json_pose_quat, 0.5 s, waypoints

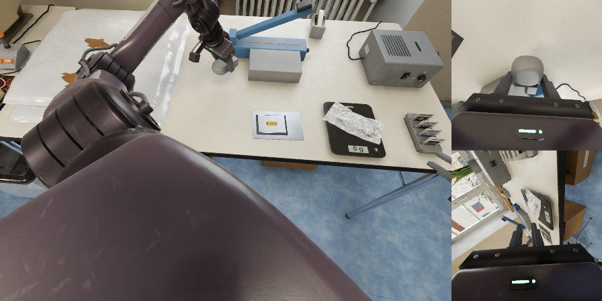R 656 -100 875, 36 85 -38, -51 -16 -85, 18. L 509 551 840, 37 4 -93, -9 100 1, 59. Camera 98 52 1355, 31 38 -87, 77 -64 0
{"right": {"position": [0.656, -0.100, 0.875], "rotation": [0.557, -0.762, 0.330, 0.006], "gripper": 0.018}, "left": {"position": [0.509, 0.551, 0.840], "rotation": [0.188, -0.044, 0.981, 0.014], "gripper": 0.059}}

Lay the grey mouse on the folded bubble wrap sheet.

{"left": {"position": [0.591, 0.379, 0.840], "rotation": [0.186, 0.196, 0.962, -0.036], "gripper": 0.045}}
